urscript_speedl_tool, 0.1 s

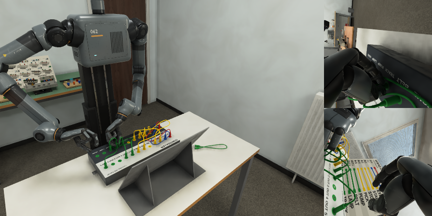R -315 588 722, 69 66 -30, 72 -60 35, 25, tips 17 26 124, 25 67 124, 6 67 124, -13 40 66. L -245 685 869, 27 80 -54, 94 -10 33, 2, tips 17 -35 124, 24 -52 123, 6 -54 125, -14 -43 56. Base. Camera 763, 1 46 89, 100 -2 0

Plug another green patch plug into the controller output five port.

speedl(in_tool([0.000, 0.000, 0.000, 0.00, 0.00, 0.00]), a=5) # right
rq_move(189) # right
set_thumb([0.000, 0.000, 0.000]) # right
set_index([0.000, 0.000, 0.000]) # right
set_middle([0.000, 0.000, 0.000]) # right
set_ring([0.000, 0.000, 0.000]) # right
speedl(in_tool([0.000, -0.002, -0.013, 0.00, 0.00, 0.00]), a=5) # left
rq_move(255) # left
set_thumb([0.000, 0.000, 0.000]) # left
set_index([0.000, 0.000, 0.000]) # left
set_middle([0.000, 0.000, 0.000]) # left
set_ring([0.000, 0.000, 0.000]) # left
set_base([0.000, 0.000, 0.00])
